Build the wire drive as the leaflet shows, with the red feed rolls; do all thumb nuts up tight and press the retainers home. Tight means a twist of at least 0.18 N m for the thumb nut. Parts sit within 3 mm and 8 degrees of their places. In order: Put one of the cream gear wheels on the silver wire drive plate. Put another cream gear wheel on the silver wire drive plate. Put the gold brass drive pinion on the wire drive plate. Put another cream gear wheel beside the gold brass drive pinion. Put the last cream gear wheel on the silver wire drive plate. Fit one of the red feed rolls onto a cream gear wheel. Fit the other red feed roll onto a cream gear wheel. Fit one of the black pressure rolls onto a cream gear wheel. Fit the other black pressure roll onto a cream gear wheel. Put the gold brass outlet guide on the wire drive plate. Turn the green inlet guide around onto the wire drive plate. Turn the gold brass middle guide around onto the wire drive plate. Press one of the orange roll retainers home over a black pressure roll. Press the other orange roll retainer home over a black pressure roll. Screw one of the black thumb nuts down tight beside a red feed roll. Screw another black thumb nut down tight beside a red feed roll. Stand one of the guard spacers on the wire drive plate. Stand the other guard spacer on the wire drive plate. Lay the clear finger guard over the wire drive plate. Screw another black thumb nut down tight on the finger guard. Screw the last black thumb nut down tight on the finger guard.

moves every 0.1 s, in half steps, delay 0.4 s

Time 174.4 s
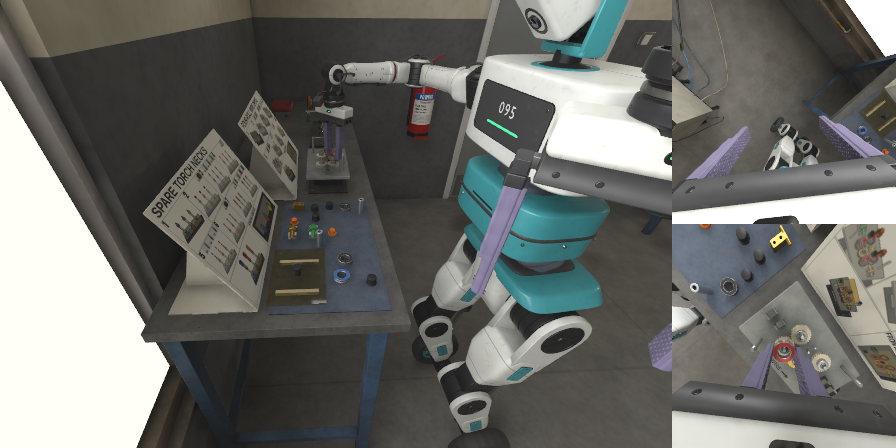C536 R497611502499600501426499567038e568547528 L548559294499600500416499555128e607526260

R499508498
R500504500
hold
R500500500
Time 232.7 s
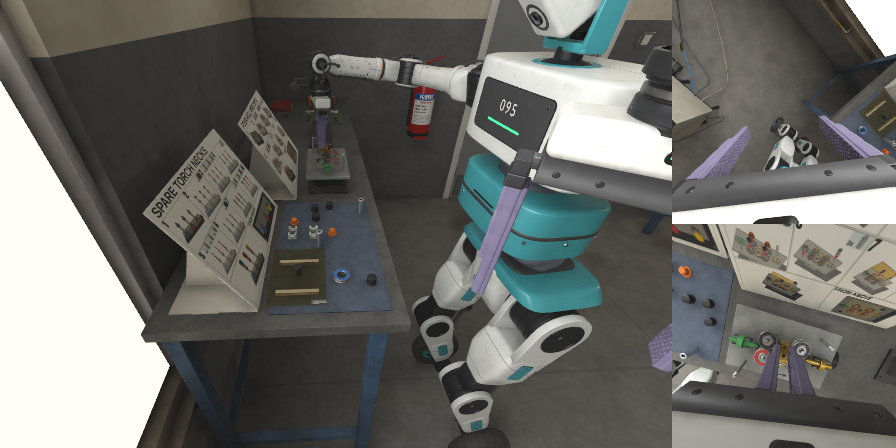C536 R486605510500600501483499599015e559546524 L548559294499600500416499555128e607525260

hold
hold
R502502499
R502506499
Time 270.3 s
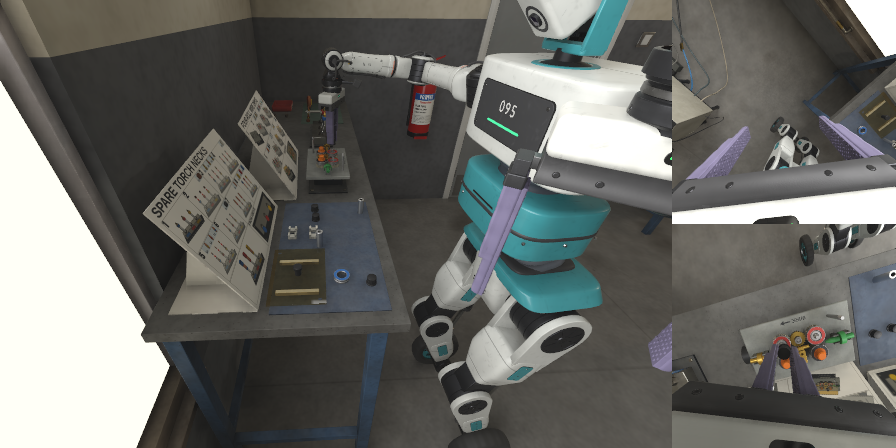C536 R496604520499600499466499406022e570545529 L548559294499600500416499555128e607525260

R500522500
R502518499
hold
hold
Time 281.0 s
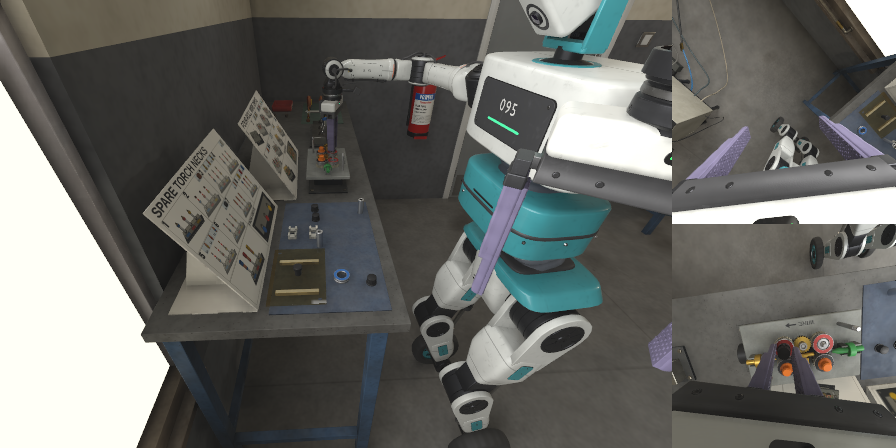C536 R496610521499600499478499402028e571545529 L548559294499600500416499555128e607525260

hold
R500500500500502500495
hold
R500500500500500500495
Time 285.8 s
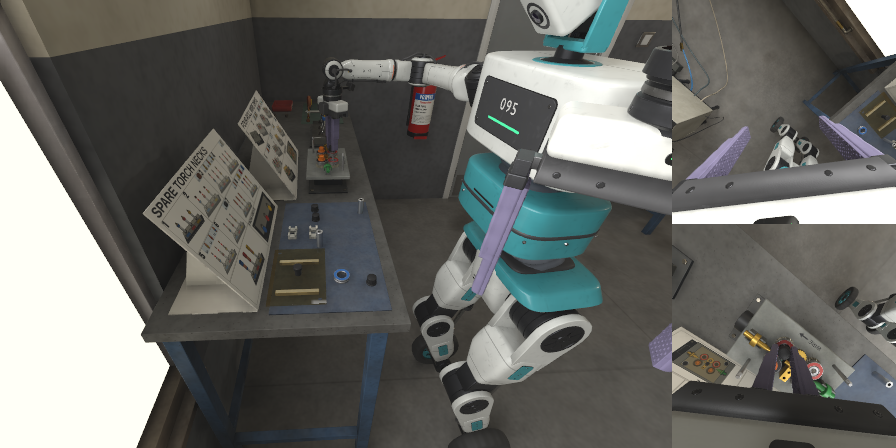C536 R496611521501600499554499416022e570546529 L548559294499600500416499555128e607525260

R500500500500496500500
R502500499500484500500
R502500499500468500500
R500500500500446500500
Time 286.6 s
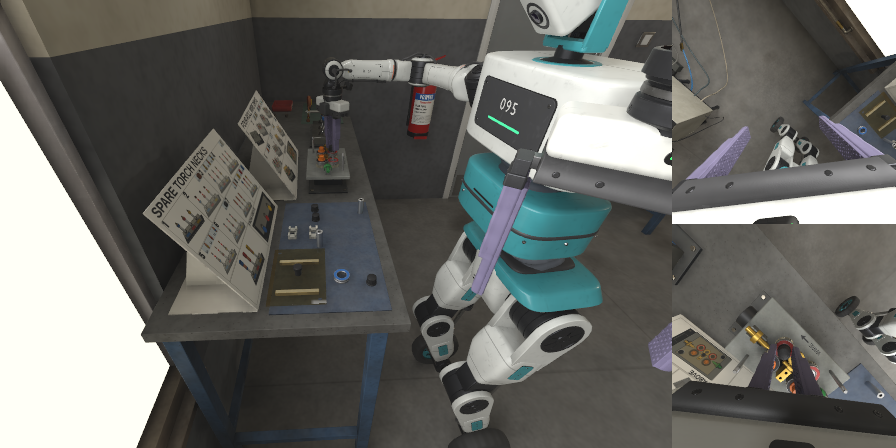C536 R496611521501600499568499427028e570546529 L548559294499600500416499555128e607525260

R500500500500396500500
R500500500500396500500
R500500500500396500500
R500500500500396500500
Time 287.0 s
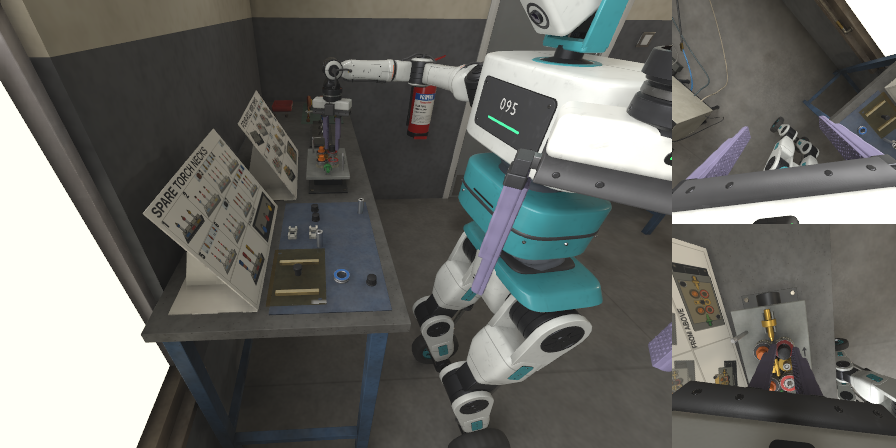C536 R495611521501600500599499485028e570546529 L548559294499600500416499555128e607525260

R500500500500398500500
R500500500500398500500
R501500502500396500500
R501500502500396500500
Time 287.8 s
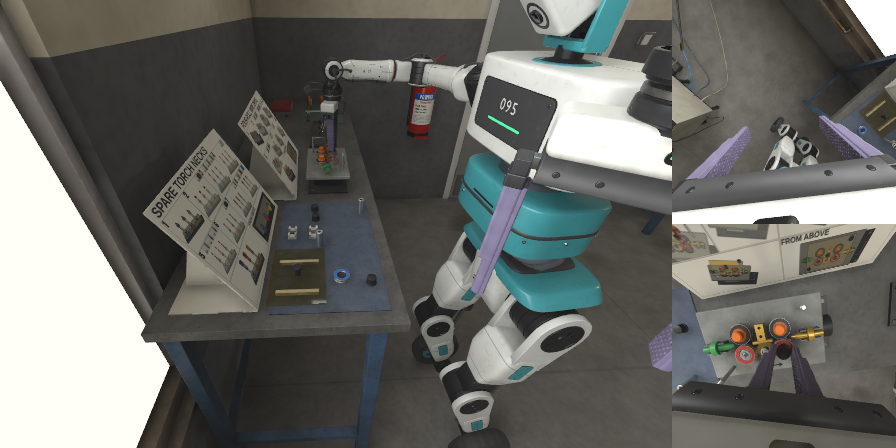C536 R496611521500600502516498599028e570547529 L548559294499600500416499555128e607525260

R500500500500396500500
R500500500499396498500
R500500500499398498500
R500500500500398500500
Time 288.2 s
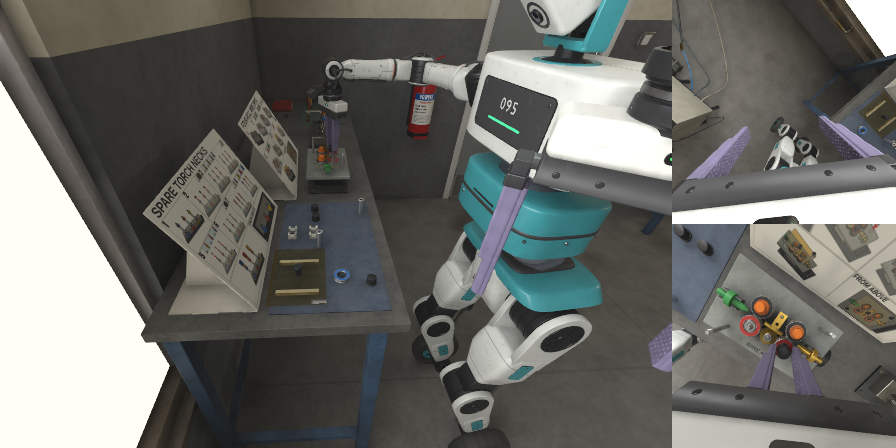C536 R496611521499600502442498581028e571546529 L548559294499600500416499555128e607525259

R500500500500396500500
R500500500500396500500
R498502501500396500500
R498502501500396500500
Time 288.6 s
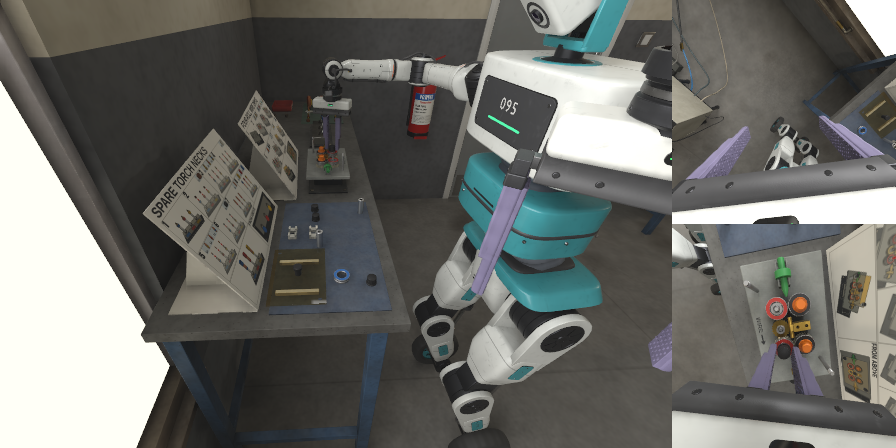C536 R496611521499600500402499517028e570546529 L548559294499600500416499555128e607525259

R500500500500400500500
R502498499500412500500
R500500497500426500500
R499500498500444500500
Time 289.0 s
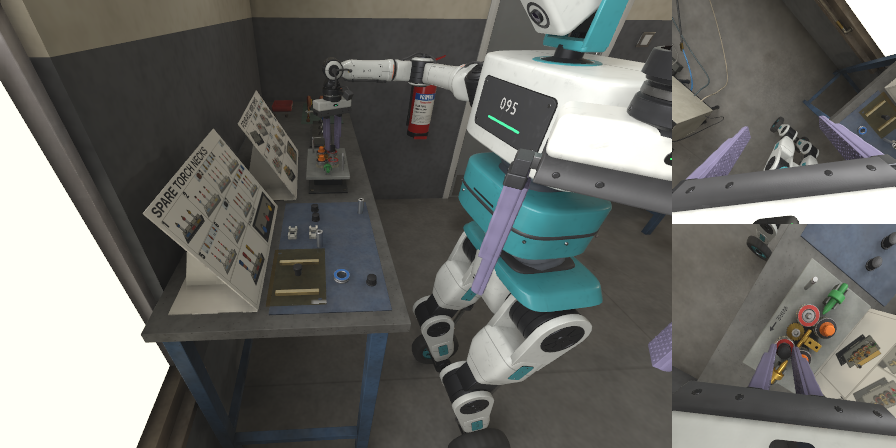C536 R496611522499600499418499443028e571546529 L548559294499600500416499555128e607525259

R500500500500462500500
R500500500500480500500
R500500500
hold
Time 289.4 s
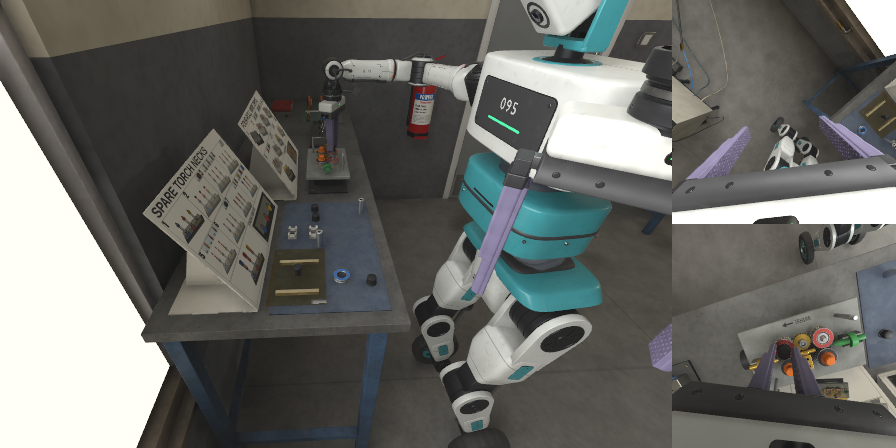C536 R496611521499600499467499406028e571546529 L548559294499600500416499555128e607525259

R500500500500502500495
hold
hold
hold
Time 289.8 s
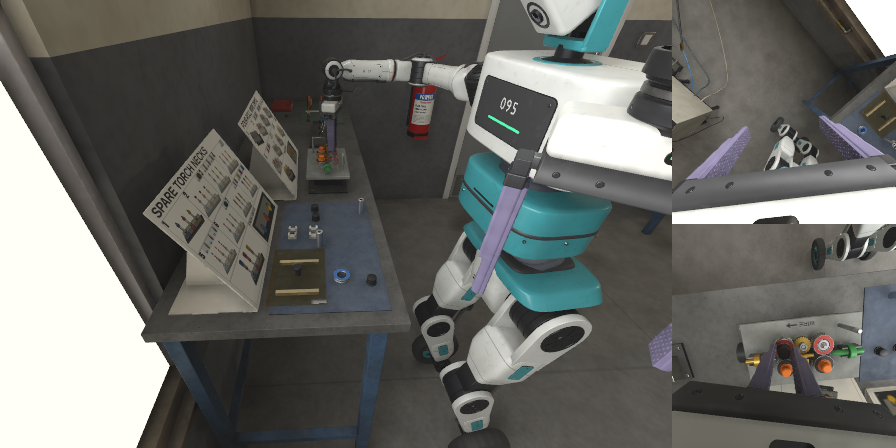C536 R496611521500600499480499402028e570546529 L548559294499600500416499555128e607525259

hold
R500500500500500500495
hold
R500500500500500500495
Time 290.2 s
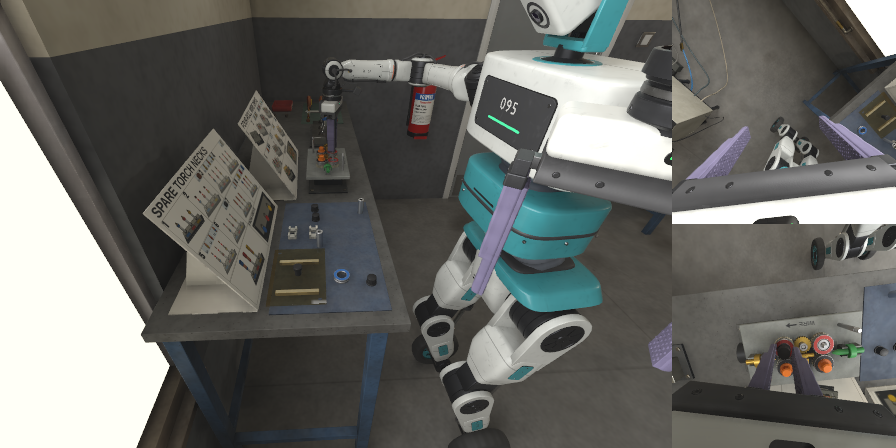C536 R496611521500600499479498402023e570546529 L548559294499600500416499555128e607525259

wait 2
R500500500500516500500
R500502500500534500500
R500502500500554500500
R500502500500570500500
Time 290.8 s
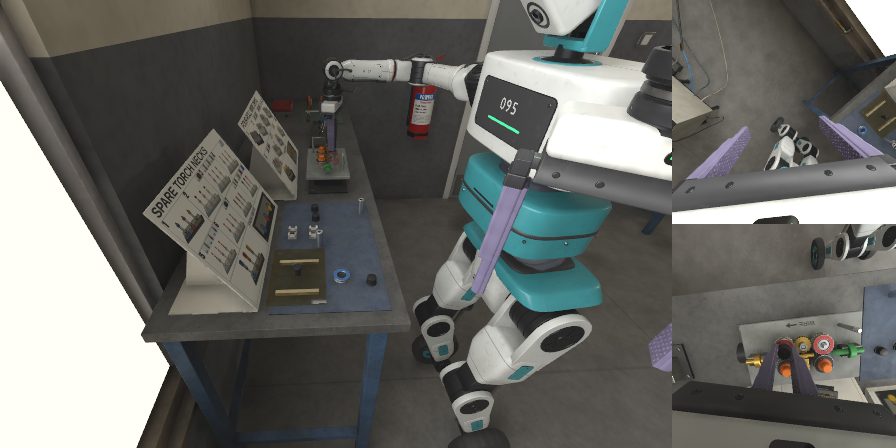C536 R496611521500600499479498402022e570546529 L548559294499600500416499555128e607525259

R500502500500586500500
R501502502500598500500
R500502500500604500500
R500500500500604500500
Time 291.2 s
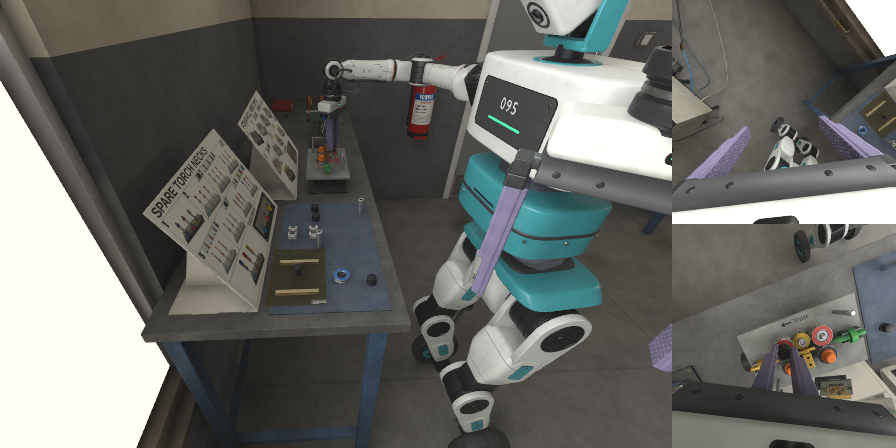C536 R496611521499600499450499413022e571546529 L548559294499600500416499555128e607525259

R500500500500602500500
R500500500500604500500
R500500500500604500500
R500500500500604500500
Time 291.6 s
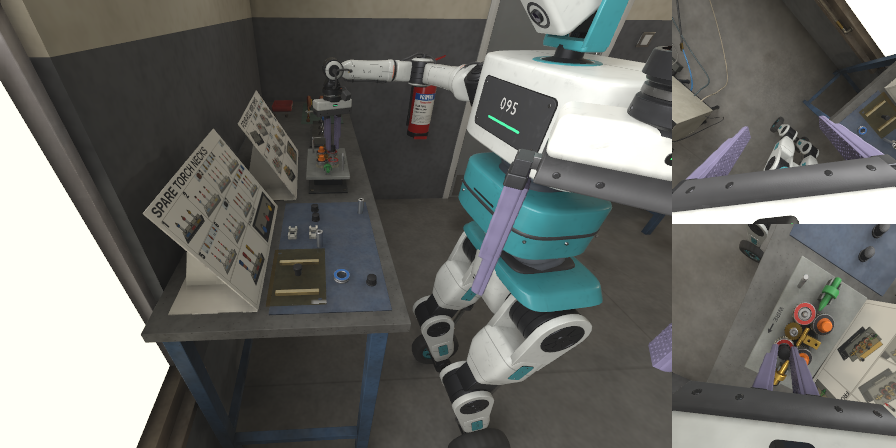C536 R496611521499600500405499469022e571546529 L548559294499600500416499555128e607525259

R500500500500604500500
R500500500500602500500
R500500500500602500500
R500500500500604500500
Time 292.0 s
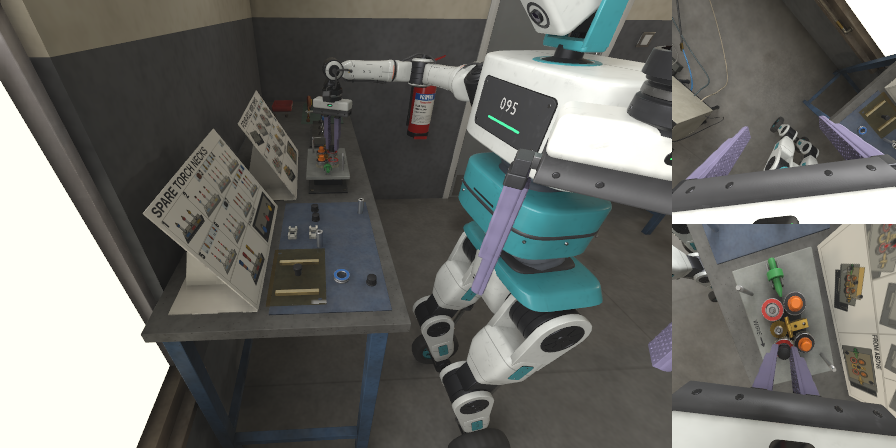C536 R496611521499600501411499545022e571547529 L548559294499600500416499555128e607525259

R500500500500604500500
R500500500500604500500
R500500500500604500500
R500500500500604500500
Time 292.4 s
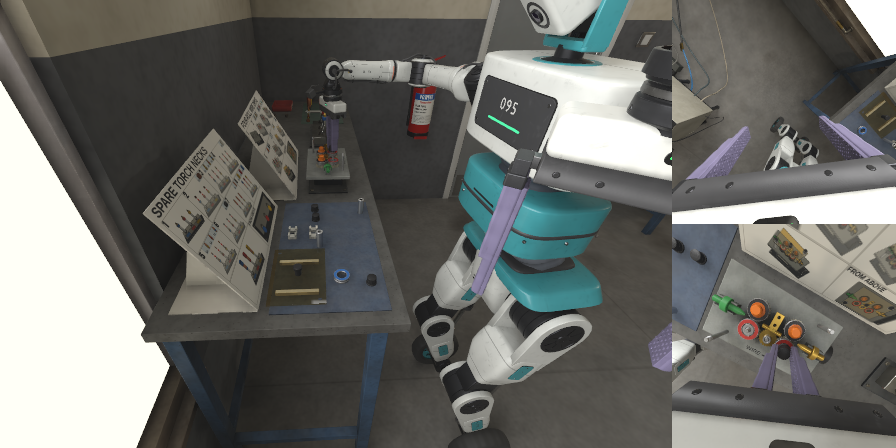C536 R496611521500600501468499595022e571547529 L548559294499600500416499555128e607525259

R500500500500604500500
R500500500500604500500
R501500502500602500500
R501500502500602500500e501492502
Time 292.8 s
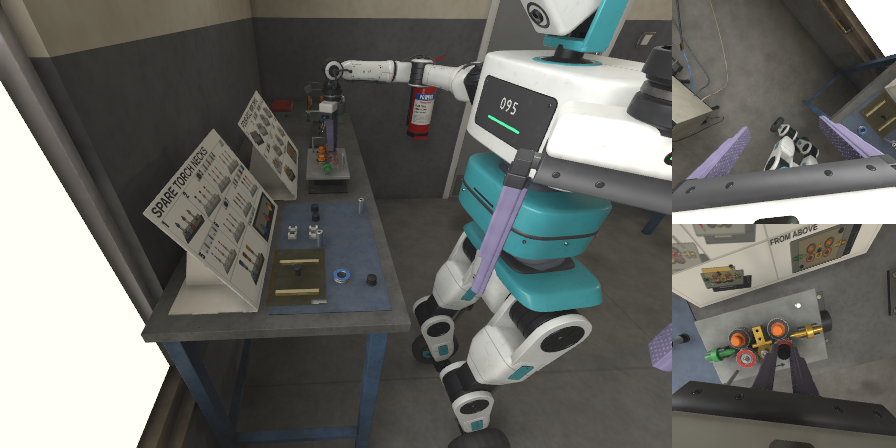C536 R496611521501600501544499590022e570547529 L548559294499600500416499555128e607525259

R501500502500604500500
R501500502500604500500
R500500500500604500500
R500500500500602500500
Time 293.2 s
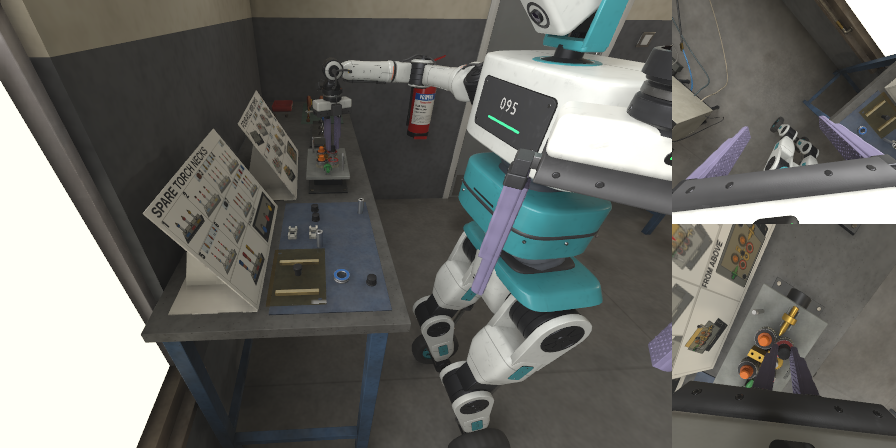C536 R496611521501600500594499534022e570547529 L548559294499600500416499555128e607525259

R500500500500590500500
R501500502500574500500
R501500502500554500500
R500500500500538500500
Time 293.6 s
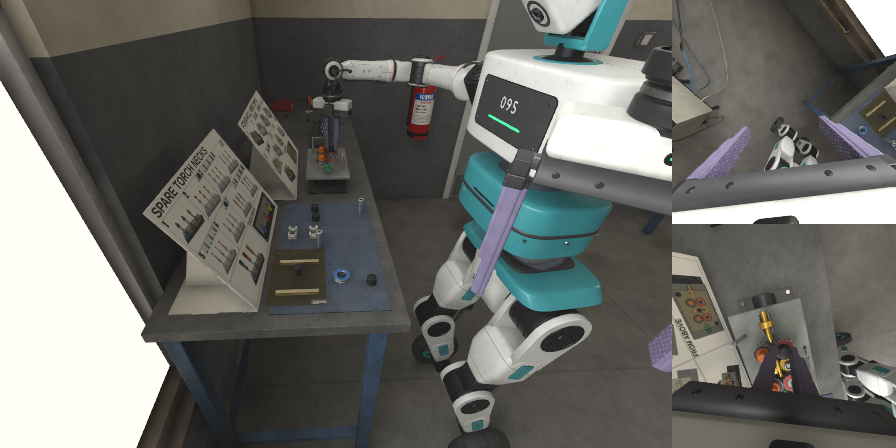C536 R496611521501600499591499458022e570547529 L548559294499600500416499555128e607524259

R500500500500520500500
hold
hold
hold
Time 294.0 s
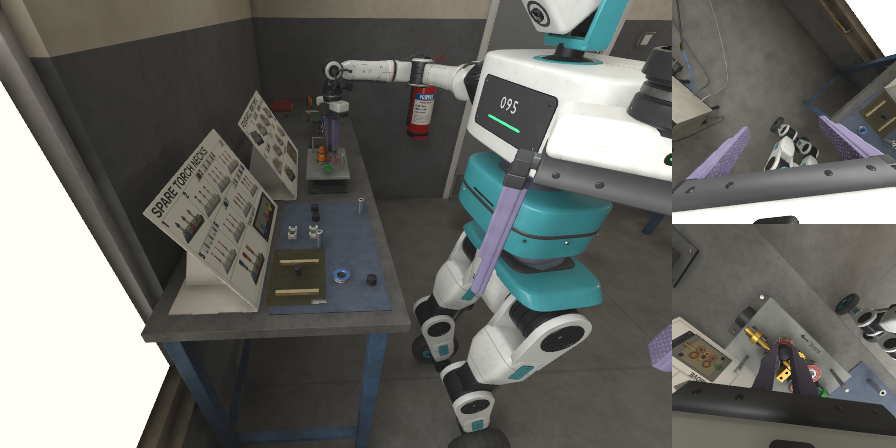C536 R496611521501600499559498419022e571547529 L548559294499600500416499555128e607524259

R500500500500500500514
R500500500500500500507
hold
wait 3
R500500500500498500500
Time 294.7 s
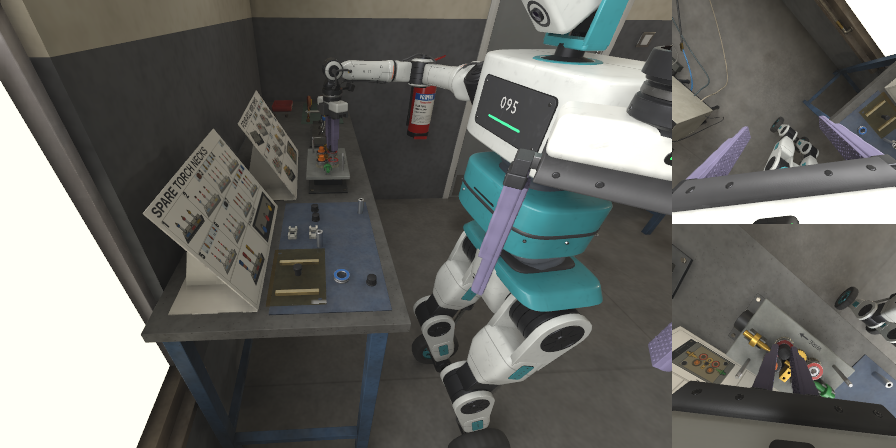C536 R496611521501600499554498416022e570547529 L548559294499600500416499555128e607524259

R500498500500484500500
R500498500500468500500
R500500500500448500500
R500500500500428500500
R500500500500412500500
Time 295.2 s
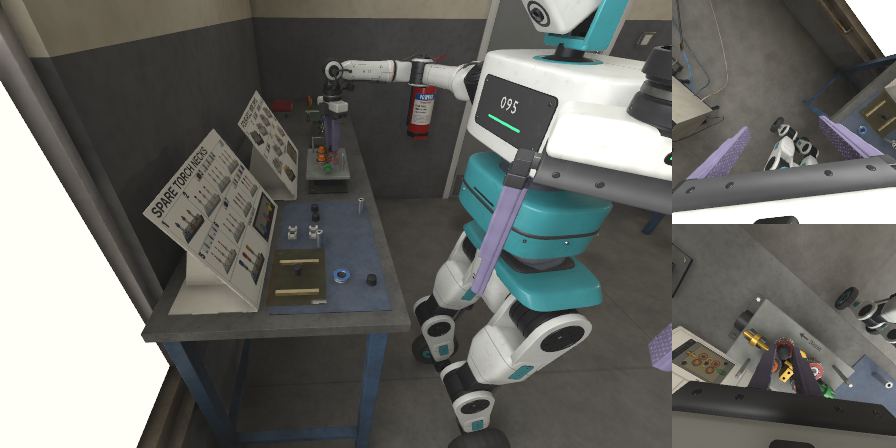C536 R496611521501600499555498416029e570547529 L548559294499600500416499555128e607524259

R500500500500402500500
R501500502500398500500
R501500502501396502500
R500500500501396502500
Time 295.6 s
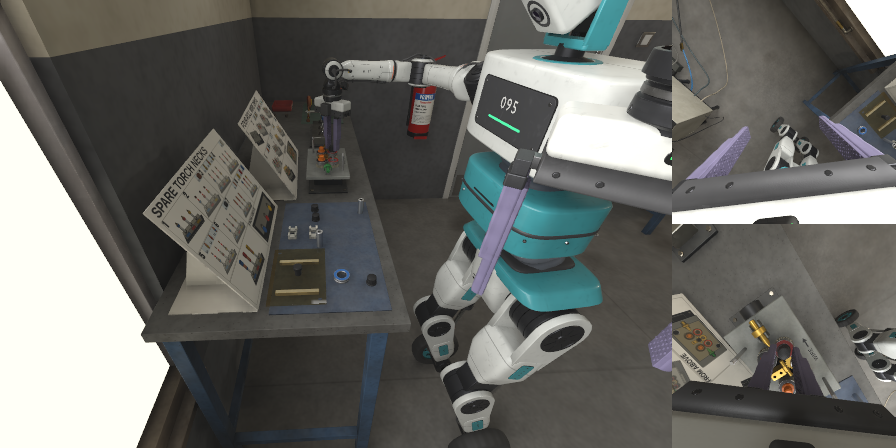C536 R496611521501600499582498443029e570547529 L548559294499600500416499555128e607524259

R500500500500396500500
R500500500500398500500
R498502501500398500500
R498500501500396500500
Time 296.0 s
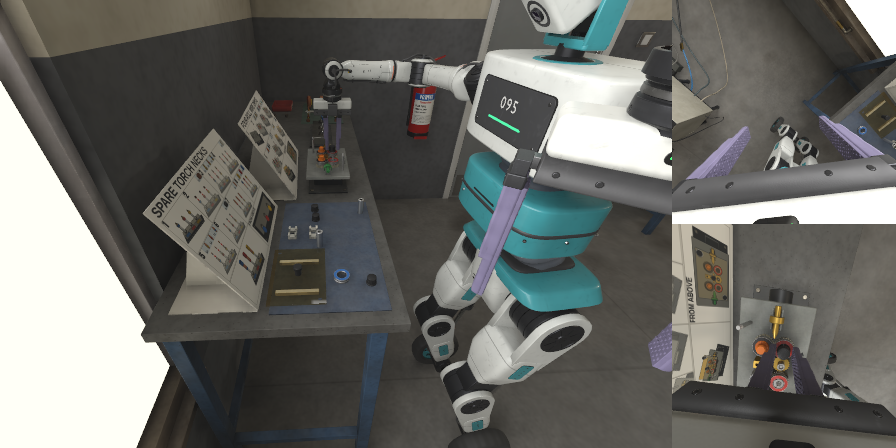C536 R496611521501600500599499515029e571547529 L548559294499600500416499555128e607524259

R499500498500396500500
R500500500500396500500
R500500500500396500500
R500500500500398500500
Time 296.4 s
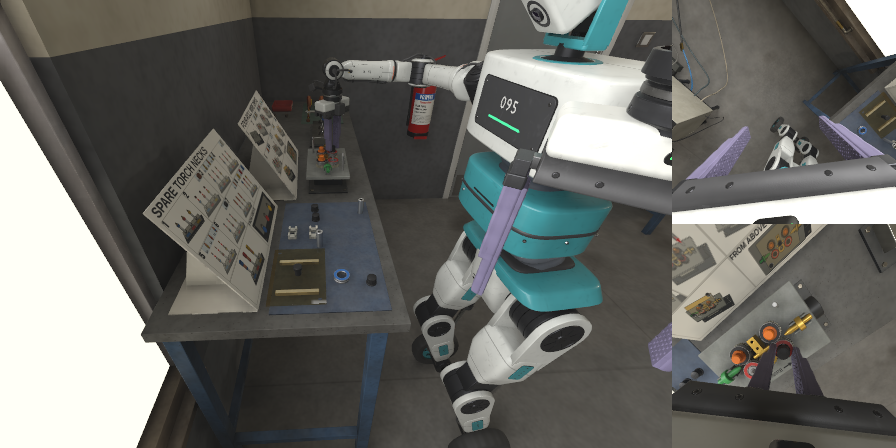C536 R496611521501600501560499580029e571547529 L548559294499600500416499555128e607524259

R502500499500398500500
R502500499500396500500
R500500500500396500500
R500500500500396500500
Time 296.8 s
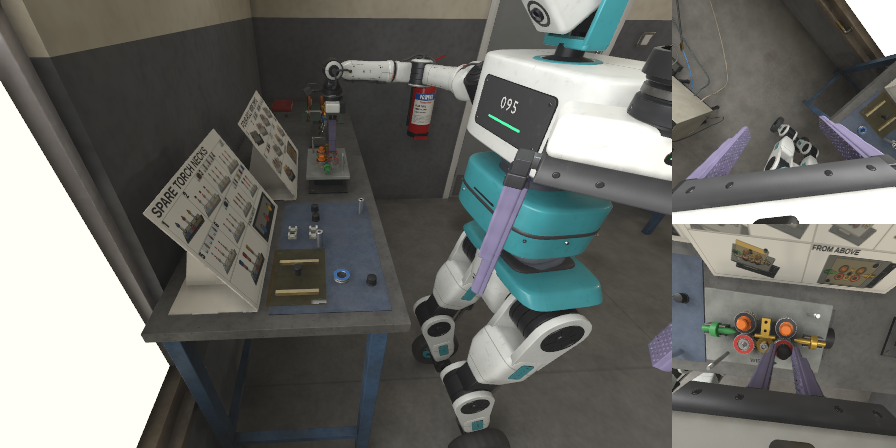C536 R496611521500600501486499599029e570547529 L548559294499600500416499555128e607524259

R500500500500396500500e498494501
R500498500500398500500e498492501
R500498500500398500500
R500500500500396500500
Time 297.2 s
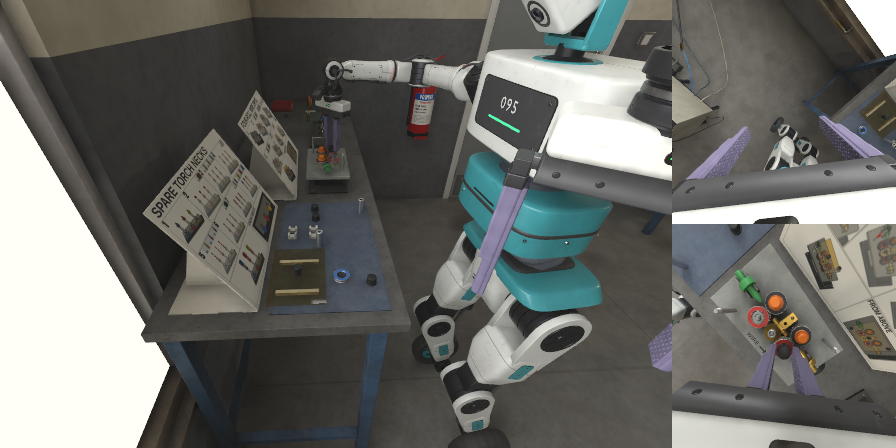C536 R496611521499600501421498561029e571547529 L548559294499600500416499555128e607524259

R500502500500396500500
R500502500500396500500
R499500498502400499500
R499500498502412499500
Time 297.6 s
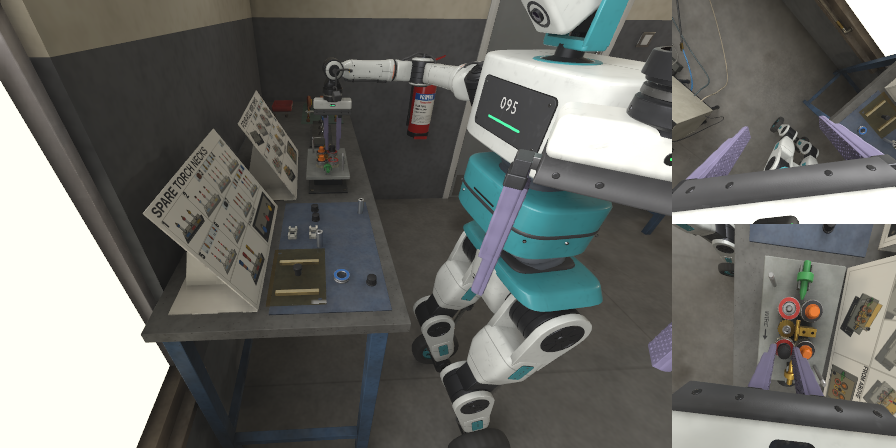C536 R496611521498600500401498488029e571546529 L548559294499600500416499555128e607524259

R500500500500426500500
R501500502500444500500
R500500500500462500500
R499502498500480500500
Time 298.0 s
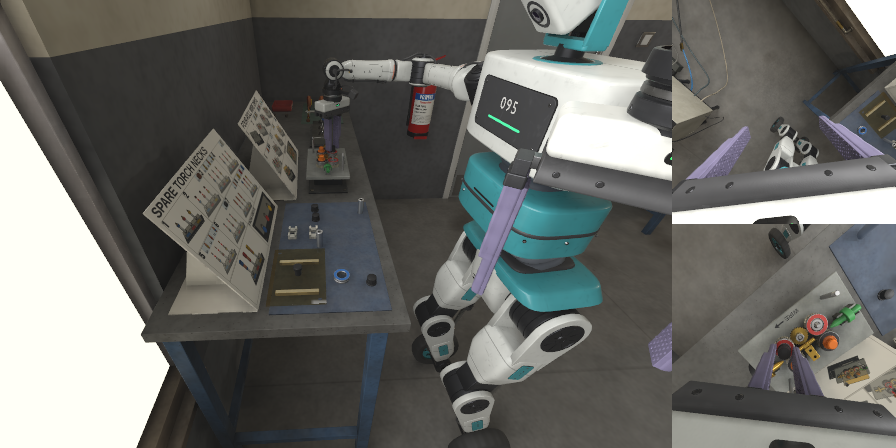C536 R496611521499600499437499422029e571546529 L548559294499600500416499555128e607524259

hold
hold
R500500500500502500495
hold
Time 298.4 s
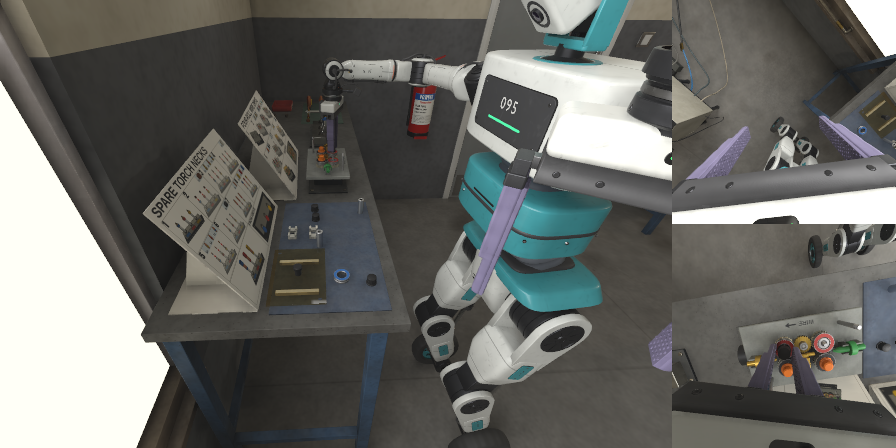C536 R496611521499600499477499403029e571546529 L548559294499600500416499555128e607524259

hold
hold
R500498500500500500495
hold
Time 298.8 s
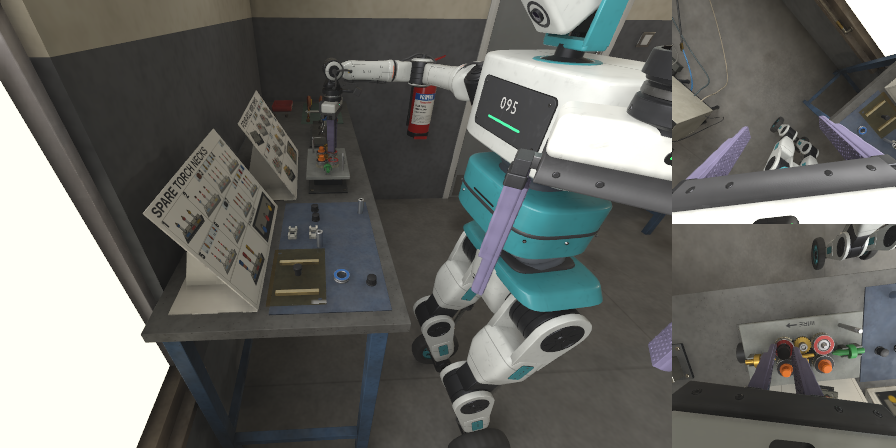C536 R496611521499600499479499402029e570546529 L548559294499600500416499555128e607524259

R500498500500500500495
hold
hold
hold
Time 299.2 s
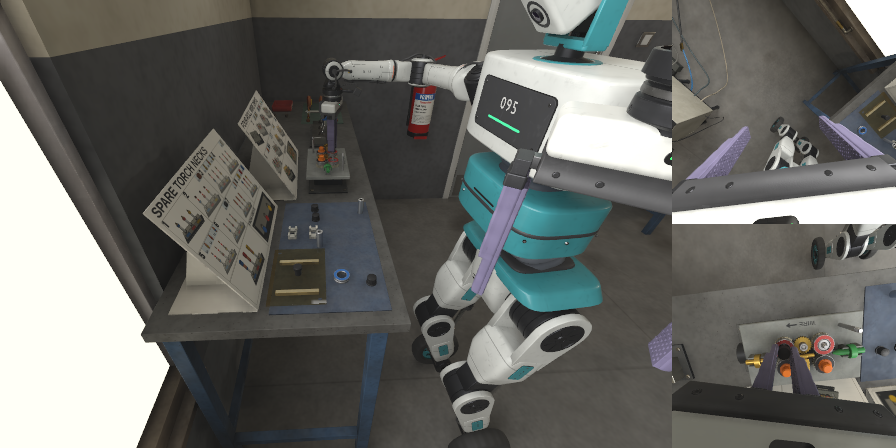C536 R496611521499600499479499402022e570546529 L548559294499600500416499555128e607524259

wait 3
R500498500500514500500
R498500501500534500500
R500500500500554500500
R501498502500572500500
R501498502500588500500
R500498500500598500500
R500500500500602500500
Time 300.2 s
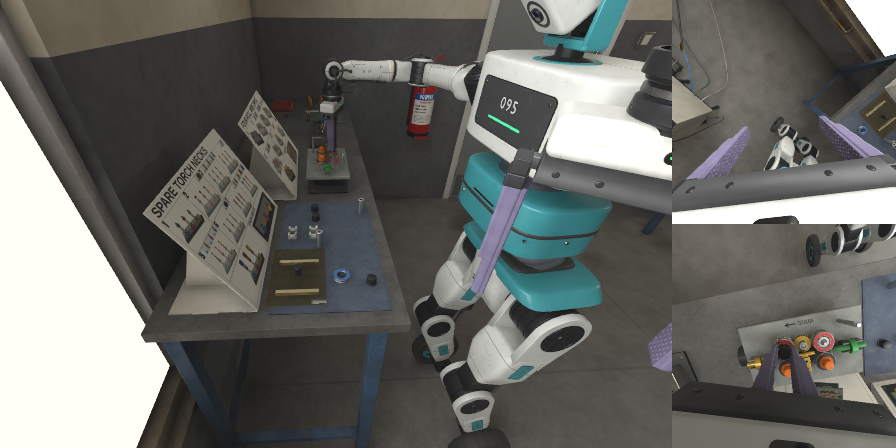C536 R496611521499600499467499405022e570547529 L548559294499600500416499555128e607524259

R500500500500604500500
R500498500500604500500
R500498500500604500500
R500498500500602500500
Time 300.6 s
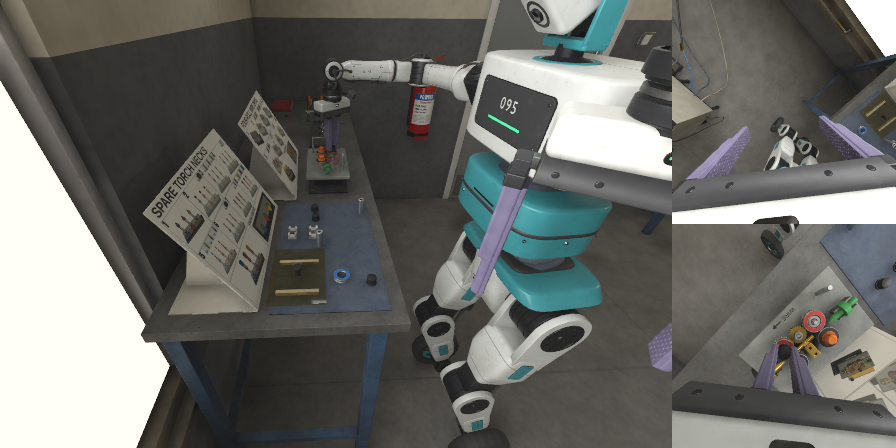C536 R496611521499600499418499443022e570547529 L548559294499600500416499555128e607524259

R500498500500602500500
R500498500500604500500
R500498500500604500500
R500498500500604500500
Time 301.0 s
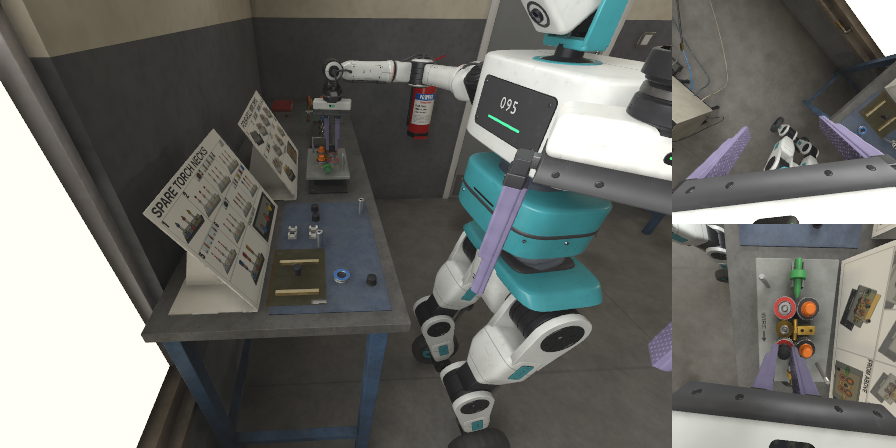C536 R496611521499600500402499517022e570547529 L548559294499600500416499555128e607524259

R498498501500604500500
R500498503500604500500e501492502
R500498503500604500500
R500498503500604500500
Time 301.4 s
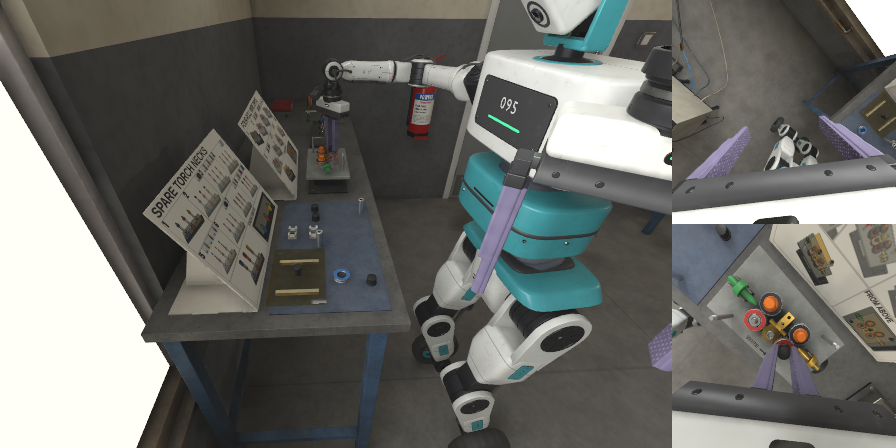C536 R496611521500600501442499581022e570547529 L548559294499600500416499555128e607524259

R500498503500604500500
R500498503500604500500
R500498503500604500500
R500498503500604500500
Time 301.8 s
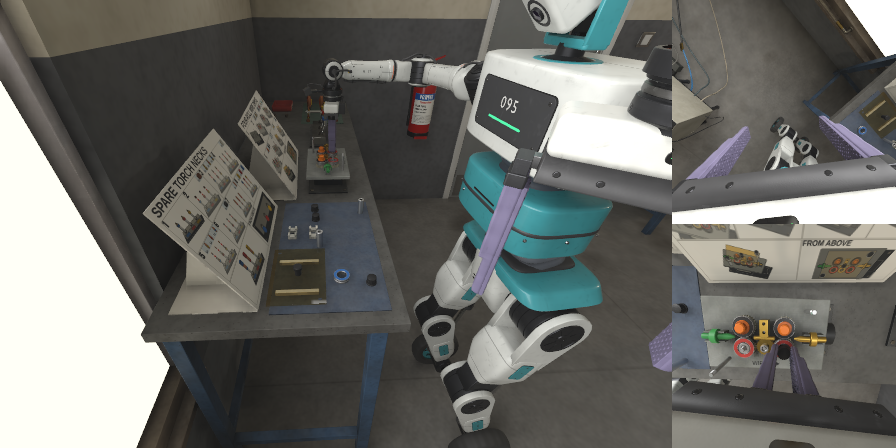C536 R496611521501600501516499599022e570546529 L548559294499600500416499555128e607524259

R500498503500604500500
R500498503502604499500
R500496503502604499500
R500496503500604500500
